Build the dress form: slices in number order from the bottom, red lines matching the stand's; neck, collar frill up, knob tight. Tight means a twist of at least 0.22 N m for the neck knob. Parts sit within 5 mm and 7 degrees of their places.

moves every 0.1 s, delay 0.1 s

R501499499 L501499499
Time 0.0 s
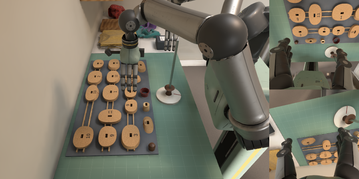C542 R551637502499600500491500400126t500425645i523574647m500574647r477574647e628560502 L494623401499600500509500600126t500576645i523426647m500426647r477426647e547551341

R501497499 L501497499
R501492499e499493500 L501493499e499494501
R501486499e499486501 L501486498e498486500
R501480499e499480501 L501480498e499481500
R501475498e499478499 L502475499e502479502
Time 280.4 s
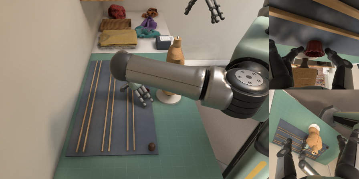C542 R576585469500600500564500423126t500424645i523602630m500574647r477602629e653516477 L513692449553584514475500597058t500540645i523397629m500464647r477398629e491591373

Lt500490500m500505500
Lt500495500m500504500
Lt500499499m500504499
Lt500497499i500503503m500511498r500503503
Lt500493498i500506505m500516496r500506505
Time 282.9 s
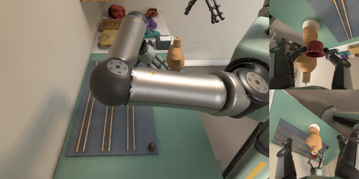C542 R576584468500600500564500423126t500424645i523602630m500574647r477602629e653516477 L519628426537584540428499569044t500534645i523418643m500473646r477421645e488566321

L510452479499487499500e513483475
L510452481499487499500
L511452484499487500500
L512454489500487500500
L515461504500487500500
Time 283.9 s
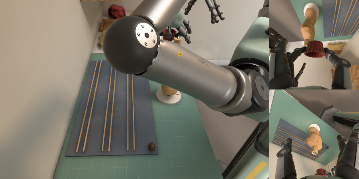C542 R576585469500600500564500423126t500424645i523602630m500574647r477602629e652516477 L536587428512584553403500523044t500534645i523419644m500473646r477422645e497544320

L529502537501489500500
L525503533501491500500
L519503524500495500500
L512501515
L505500506
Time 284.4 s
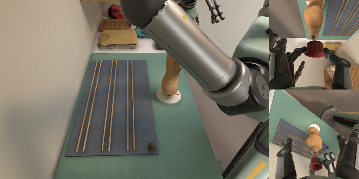C542 R576585469500600500564500423126t500424645i523602630m500574647r477602629e652516477 L549589446503584554400500507044t500534645i523419644m500473646r477422645e504533345

hold
hold
hold
L502505498
L503511498
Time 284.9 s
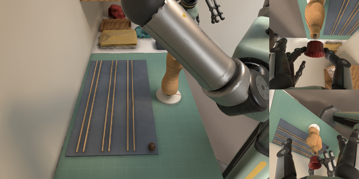C542 R576584469500600500564500423126t500424645i523602630m500574647r477602629e652516477 L550589447504584554400500507044t500534645i523419644m500473646r477422645e504533347

L502517498e497505502
L501521499
L500523499
L500522499
L501522498
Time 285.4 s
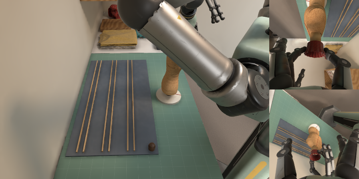C542 R576585469500600500564500423126t500424645i523602630m500574647r477602629e652516477 L550599447504584554400500507044t500534645i523419644m500473646r477422645e502536349

L501519498
L501513498
L501507499
hold
hold
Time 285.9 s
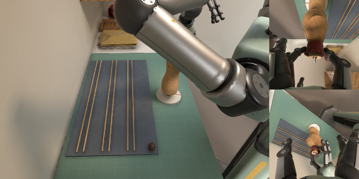C542 R576585469500600500564500423126t500424645i523602630m500574647r477602629e652516477 L550608447504584554400500507044t500534645i523419644m500473646r477422645e500540352

hold
Lt500495499m500508498
L500498499t500501500m500501500
Lm500499500
hold
Lt500501500m500499500
L501498499m500499500
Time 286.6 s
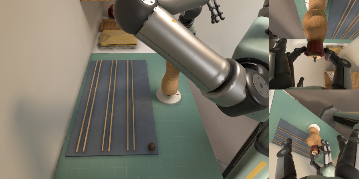C542 R576585469500600500564500423126t500424645i523602630m500574647r477602629e652516477 L550608447504584554400500507047t500536645i523419644m500471647r477422645e500540352

Lt500505500i500499499m500495500r500498499
L501498497t500508500i500489493m500489500r500488494
L500497492499500500500t500511500i500486492m500487500r500483491
L499494485497500500500t500512500i500487491m500487500r500484490
L499492479496500500500t500512500i500488491m500488500r500488492e503493485
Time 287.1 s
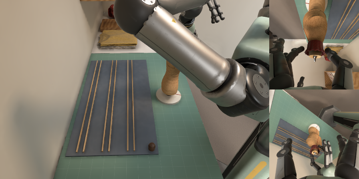C542 R576585469500600500564500423126t500424645i523602630m500574647r477602629e652516477 L550607446504584554400500507063t500542645i523411639m500462647r477412640e500540351

L499492475495500501500t500510500i500491493m500490500r500493494
L499493472495500501500t500506500r500492493
L499495473495500500500t500502500
L494497483497502500500i500499499r500496496
L487498492499506500500r500496496
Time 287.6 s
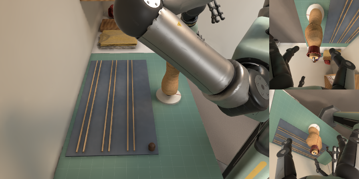C542 R576584469500600500564500423126t500424645i523602630m500574647r477602629e652516477 L549603434503588547400500507088t500554645i523398630m500449647r477401633e500537341

L476500493501510500500
L465502490502515500500r500496496
L459507483502517499500i500498498
L459512477502518499500e490531457
L462519471502518499500e495531457
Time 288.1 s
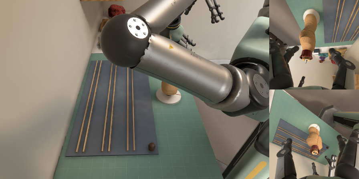C542 R576585469500600500564500423126t500424645i523602630m500574647r477602629e652516477 L537604429512588546403500525088t500554645i523399631m500448647r477401632e494548326

L467524468502518500500e498530460
L473529465502517500500r500496496
L478531463502516499500
L482533463501514499500
L486534463501513500500r500496496
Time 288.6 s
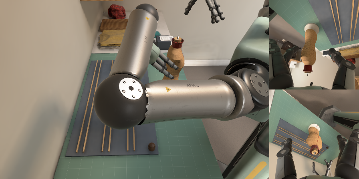C542 R576584468500600500564500423126t500424645i523602630m500574647r477602629e653517477 L516619409530586542419500558088t500554645i523399631m500448647r477401633e493566303

L490536462501512500500
L494536461501511500500
L496537461500510500500r500496496
L497537462500509500500
L498538462500507499500
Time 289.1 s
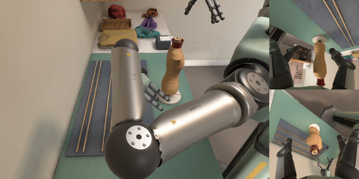C542 R576584468500600500564500423126t500424645i523602630m500574647r477602629e652517477 L511639388540584536433499575088t500554645i523399631m500448647r477402633e498579288

L500537462500506500500
L502538461500505500500r500496496
L503538462500504500500
L504536464
L504533467500501501500
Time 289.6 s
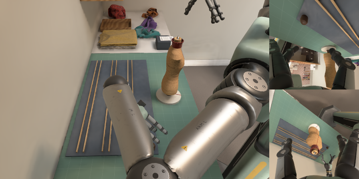C542 R576584468500600500564500423126t500424645i523602630m500574647r477602629e652517477 L510659369544584532441500581088t500554645i523399631m500448647r477402633e507588276

L504524476r500496496
L503514486
L502507493
hold
Lr500496496
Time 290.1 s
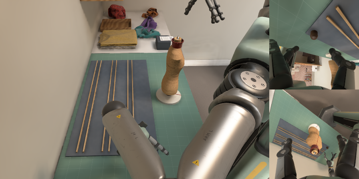C542 R576584468500600500564500423126t500424645i523602630m500574647r477602629e652517477 L511673355545584532443499582088t500554645i523399631m500448647r477402634e514592270

hold
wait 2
L501498501
L501498502r500496497
hold
hold
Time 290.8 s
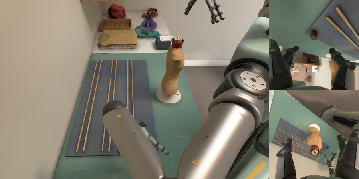C542 R576584468500600500564500423126t500424645i523602630m500574647r477602629e652516477 L511672355544584532443499582088t500554645i523399631m500448647r477402634e514591270

Lr500496496
hold
L502501500t500496500i500498498m500503500
L503504501t500493500m500506500
L505510502t500490500m500509500
L506517502t500490500i500498498m500511500
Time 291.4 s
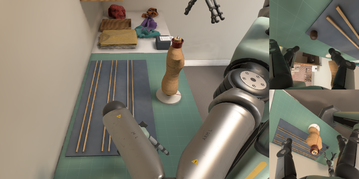C542 R576584468500600500564500423126t500424645i523602630m500574647r477602629e652516477 L512673355545584531443499582083t500551645i523399631m500451647r477401633e514592270

L508523503m500511500
L509526504500500500500t500494500m500505500
L509526504t500495500m500504500
L507521504t500502500m500505500
L506515503t500498500i500499499m500510499r500497498
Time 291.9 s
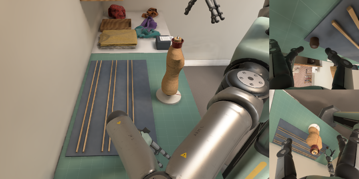C542 R576584468500600500564500423126t500424645i523602630m500574647r477602629e652516477 L515685357545584531443500582062t500542645i523400631m500462647r477401633e510592273

L504510502t500497500i500497498m500501500r500496496
L503506501m500502499r500497497
Lm500496500r500497498
Lm500497500
hold
